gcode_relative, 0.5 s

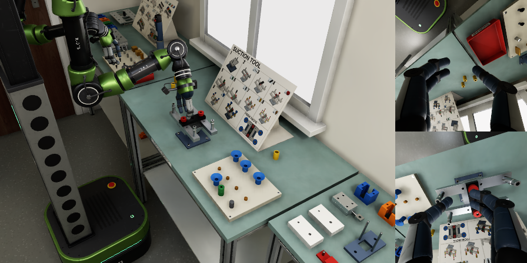R 366 -362 167, 1 0 -100, 22 98 0, 31, tips 0 -25 145, 12 24 147, -12 24 147. L 318 165 188, 26 -6 -96, 68 72 14, 42, tips 0 30 145, 12 -29 146, -12 -29 146. Base. Camera -212 -1302 970, 43 64 -63, 83 -56 -1

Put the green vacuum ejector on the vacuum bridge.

T1 G91 G1 X-19.9 Y-112.3 Z-13.8 A-0.6 B-2.3 C-27.7 S31.0
T2 G91 G1 X0.0 Y0.0 Z0.0 A0.0 B0.0 C0.0 S42.0
